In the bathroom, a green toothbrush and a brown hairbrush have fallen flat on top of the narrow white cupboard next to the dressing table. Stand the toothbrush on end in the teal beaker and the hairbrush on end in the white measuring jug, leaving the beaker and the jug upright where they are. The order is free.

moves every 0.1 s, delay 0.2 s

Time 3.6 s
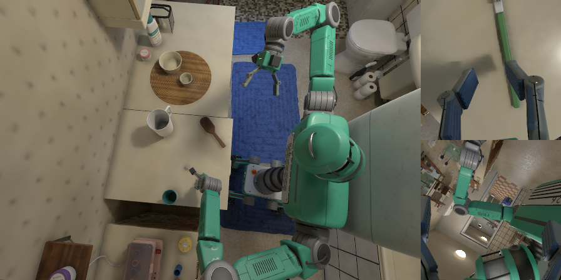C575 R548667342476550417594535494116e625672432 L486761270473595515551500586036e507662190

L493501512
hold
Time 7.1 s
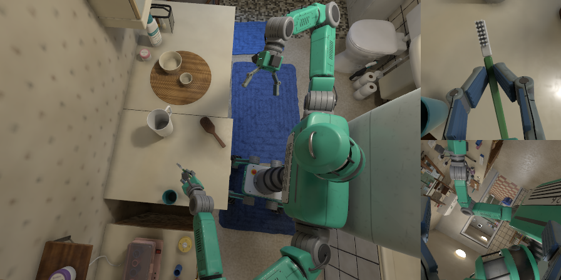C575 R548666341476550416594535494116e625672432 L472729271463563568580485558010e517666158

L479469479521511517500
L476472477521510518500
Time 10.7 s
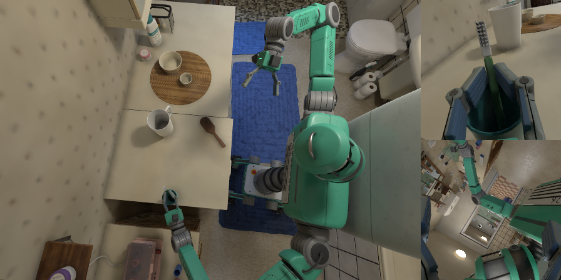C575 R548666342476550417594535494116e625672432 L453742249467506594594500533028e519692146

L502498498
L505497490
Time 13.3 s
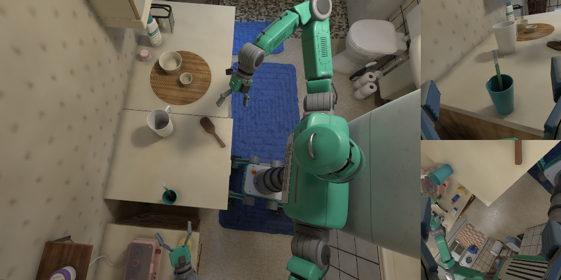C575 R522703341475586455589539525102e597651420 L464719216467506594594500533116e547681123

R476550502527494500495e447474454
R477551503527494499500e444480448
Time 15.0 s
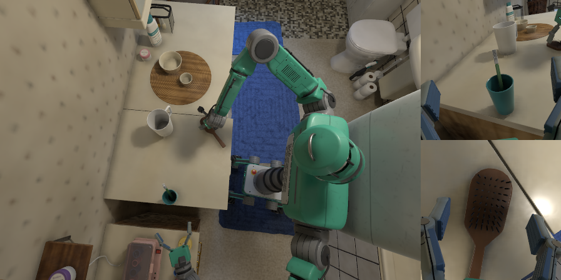C575 R499760344482595525581500559088e548648377 L464719216467506594594500533116e548681123

hold
hold
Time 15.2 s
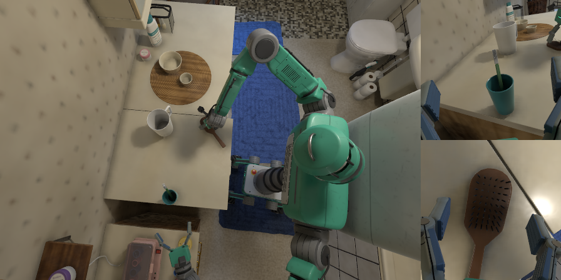C575 R499759344482595525581500559088e549648378 L464719216467506594594500533116e548681123

R499507503
R497514504
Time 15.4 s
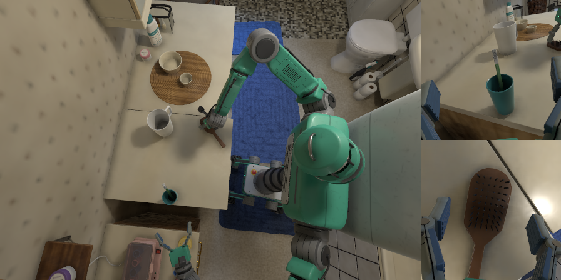C575 R499759344482595525581500559088e549648378 L464719216467506594594500533116e548681123

R497517505
R497515504e492515500
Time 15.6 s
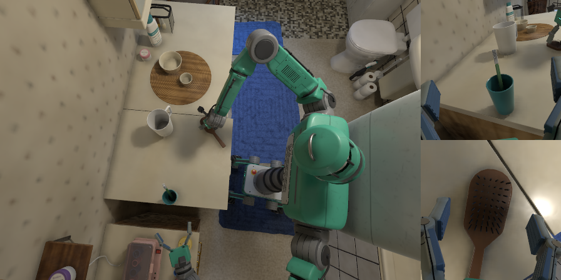C575 R499762345482595525581500559088e547650377 L464719216467506594594500533116e548681123

R498512504
R500509503
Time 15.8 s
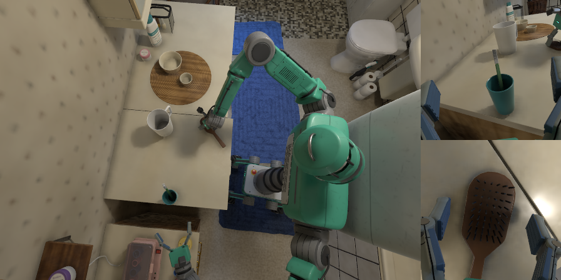C575 R498766346482595525581500559088e546652377 L464719216467506594594500533116e548681123

R501504502
R501500501
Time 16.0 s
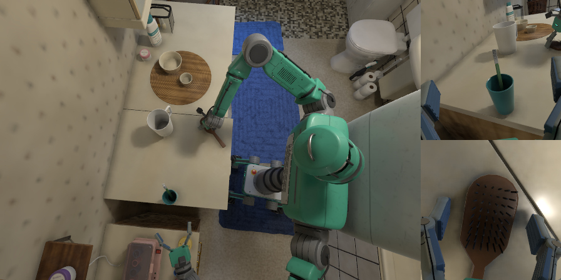C575 R497768346482595525581500559088e545654377 L464719216467506594594500533116e548681123

hold
R501498501500500500460
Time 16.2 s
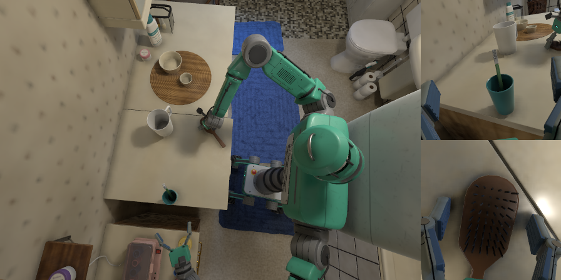C575 R497769346482595525581500559088e545654377 L464719216467506594594500533116e548681123

R501499501500500500460
R501499501500500500460
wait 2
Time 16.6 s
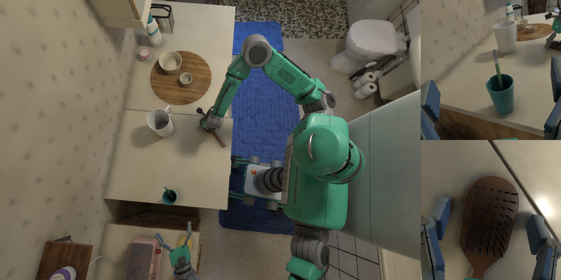C575 R497769346482595525581500559088e545654377 L464719216467506594594500533116e548681123

R502499501500500500460
R502500501500500500490
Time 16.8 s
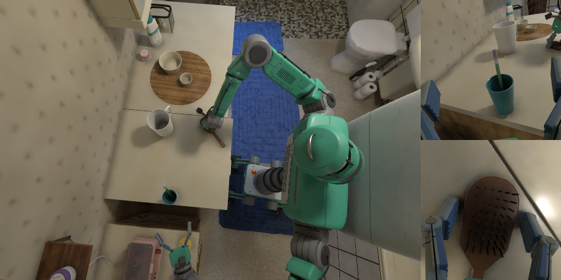C575 R497768346482595525581500559059e545654377 L464719216467506594594500533116e548681123

R502500501500500500490
R502500501500500500490
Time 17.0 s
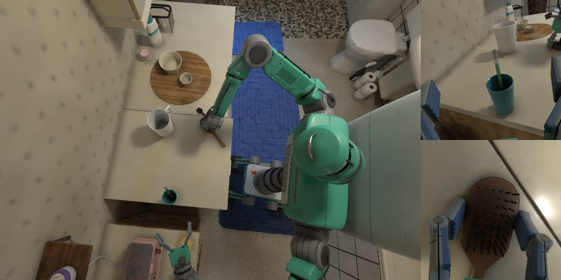C575 R497768346482595525581500559058e545654377 L464719216467506594594500533116e548681123

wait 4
R501490501
R501478501
R499462500501499502500e513481504
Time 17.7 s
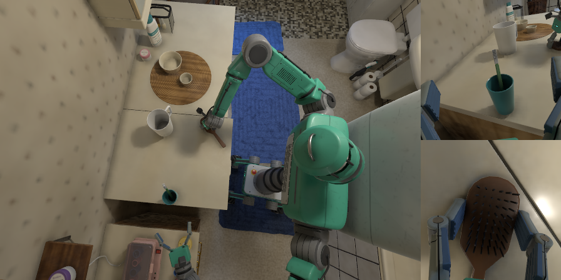C575 R497768346482595525581500559058e545654377 L464719216467506594594500533116e548681123

R497451500503498504500e517475503
R492443500506496509500e520468494
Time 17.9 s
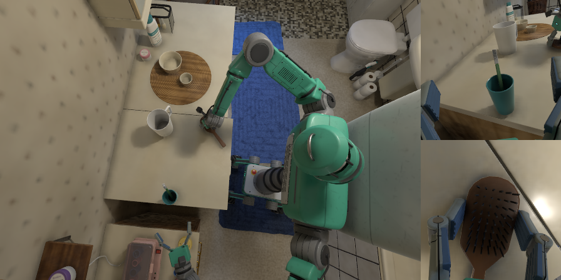C575 R497763346482595525581500559058e548649378 L464719216467506594594500533116e548681123

R488439500510494514500e521464484
R483438500514493518500e521465477
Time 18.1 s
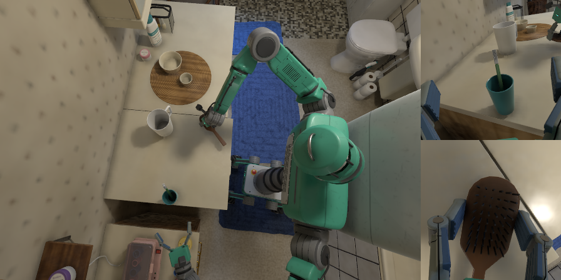C575 R496752346477593527579502561058e553642378 L464719216467506594594500533116e548681123

R479438499516492520500e519469474
R474441499516492520500e515475473
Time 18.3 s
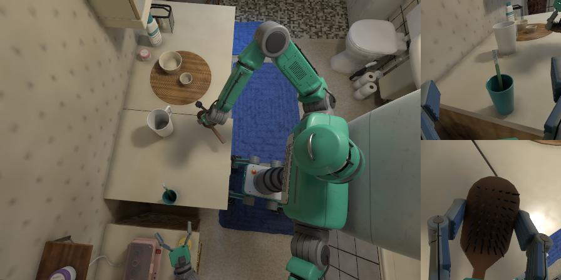C575 R493739346465588533576505565058e558634374 L464719216467506594594500533116e548681123

R470443499516492519500e511480472
R466446499517493519500e506486471
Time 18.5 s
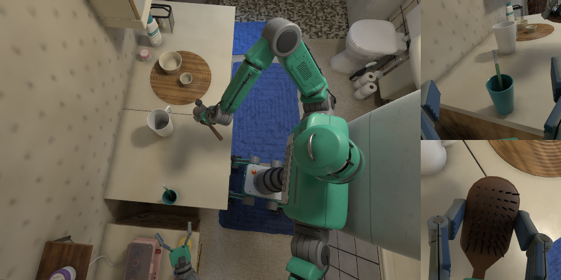C575 R488726346451577541571508570058e562628368 L464719216467506594594500533116e548681123

R462448498517493520500e500492471
R457451498517494520500e493499470
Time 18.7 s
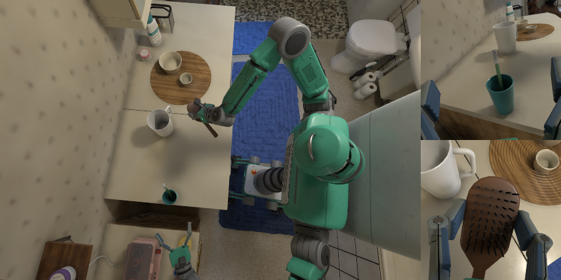C575 R481715345439565546566509575058e564625363 L464719216467506594594500533116e548681123

R453456498517494520500e487505470
R449462497518494519500e479513470
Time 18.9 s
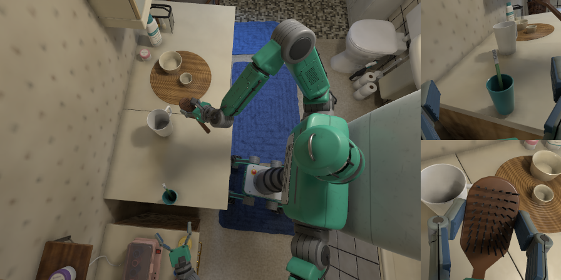C575 R472704345428549550561508579058e564624357 L464719216467506594594500533116e547681123

R446469496518495519500e473521471
R446479496515496516500
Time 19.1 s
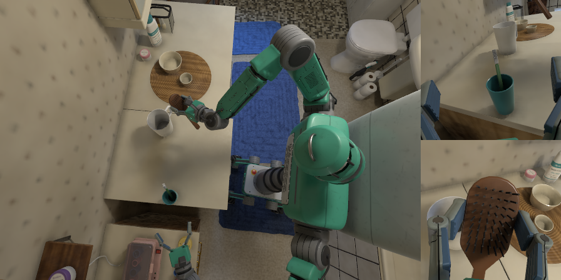C575 R461695344421532552556506582058e560626351 L464719216467506594594500533116e547681123

R449488496512497513500
R459497498507498508500
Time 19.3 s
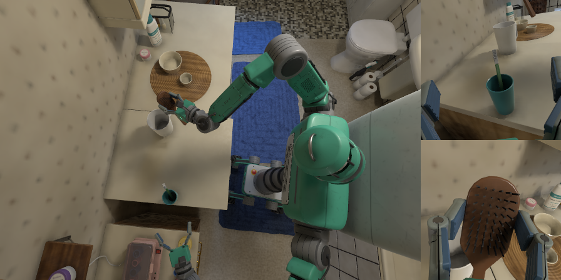C575 R450689343416515553553502585058e554631345 L464719216467506594594500533116e547681123

R471503499503499504500
R486503500501499501500
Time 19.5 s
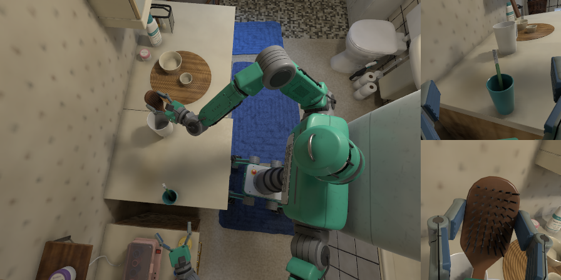C575 R439687342415504552552500585058e549637342 L464719216467506594594500533116e548681123

R497502501
R502500502
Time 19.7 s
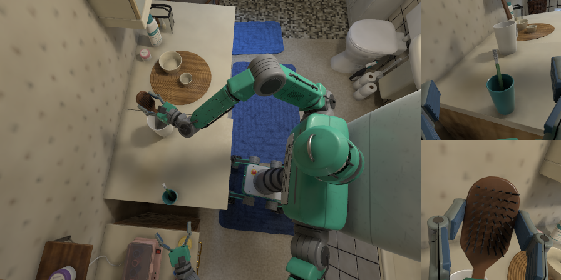C575 R433689341414502552552500586058e546640341 L464719216467506594594500533116e548681123

hold
hold
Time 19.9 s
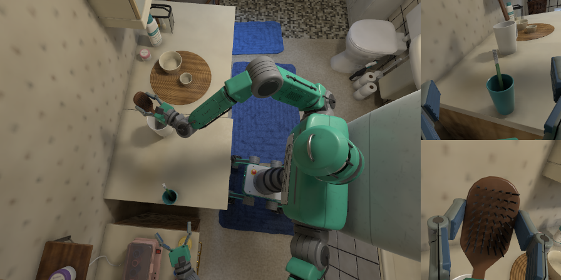C575 R433689341414502551551499586058e546640341 L464719216467506594594500533116e548681123

hold
hold
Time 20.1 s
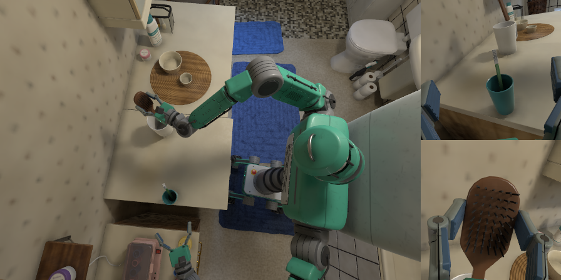C575 R433689342414502551551499586058e546640341 L464719216467506594594500533116e548681123

R502499502
hold
hold
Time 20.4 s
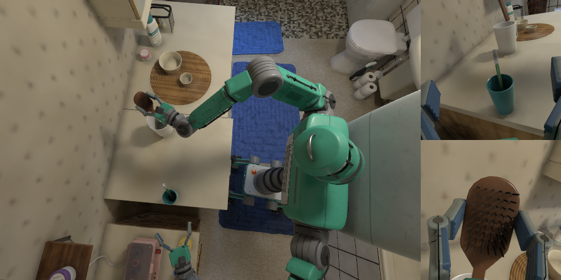C575 R433689342414502551551499586058e546640341 L464719216467506594594500533116e548681123

R502499501
hold
R502505500
R502515500
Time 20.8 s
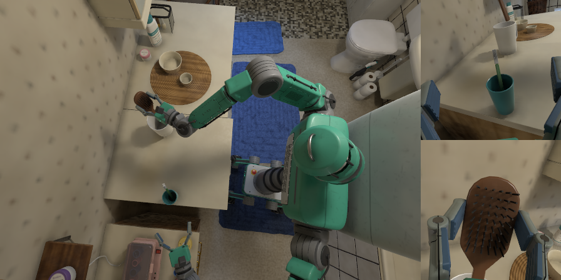C575 R433689342414502551551499586058e546641341 L464719216467506594594500533116e548681123

R502525500
R502531500500500501500
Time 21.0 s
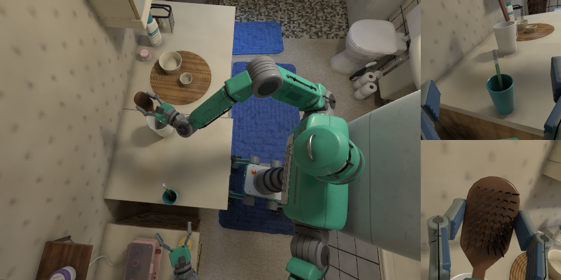C575 R433691342414502551551500586058e545642341 L464719216467506594594500533116e548681123

R503534500
R503534500
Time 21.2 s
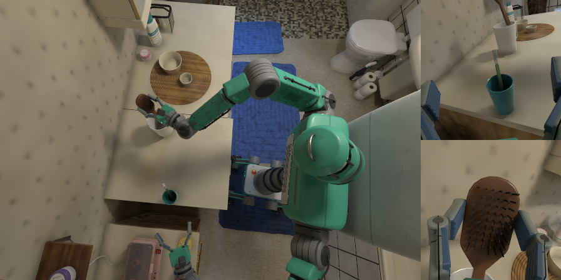C575 R433697341414502551551500586058e542646340 L464719216467506594594500533116e548681123

R503533501e486525499
R503534501
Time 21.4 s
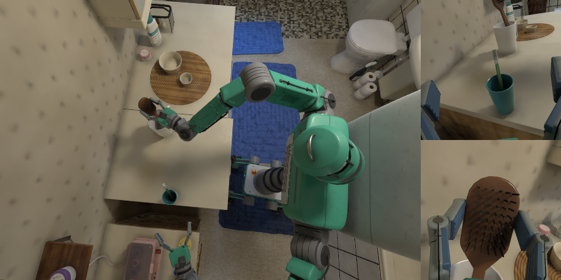C575 R433705341414501551551500586058e540650339 L464719216467506594594500533116e548681123

R502533501 L502498501
R502529500
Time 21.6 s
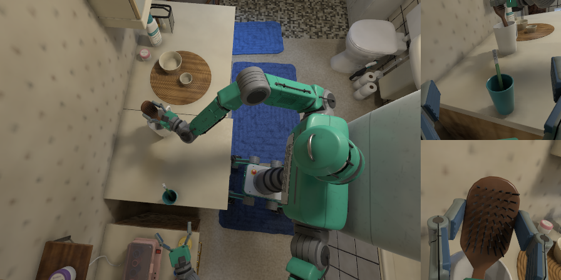C575 R434712341414501551551500586058e537655339 L464719216467506594594500533116e548681123

R502524500
R503519500499500500500
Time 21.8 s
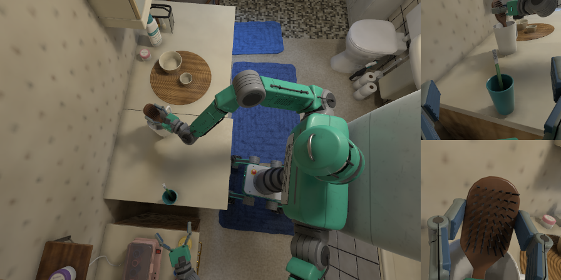C575 R433720341414501551551500586058e535659338 L464719216467506594594500533116e548681123

R502515501
R502510501
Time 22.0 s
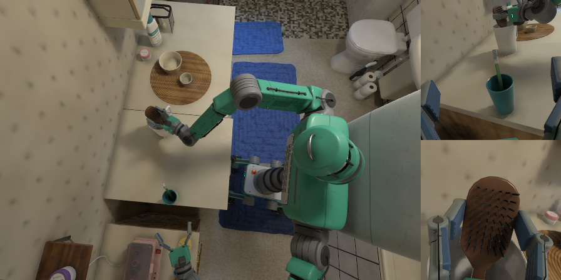C575 R434725341414501551551500586058e534662338 L464719216467506594594500533116e548681123

R502506501
R502502501
